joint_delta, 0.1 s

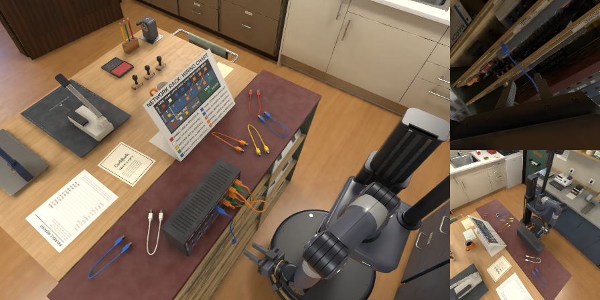R joints 15 72 105 80 -71 16, 361 -294 784, -7 -95 -32, 93 -17 32, 42. Torso joints 494. Base. Camera 735 -166 2005, -48 -33 -82, -57 82 0

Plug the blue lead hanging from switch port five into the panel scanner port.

R526494500482547474494 B500500500
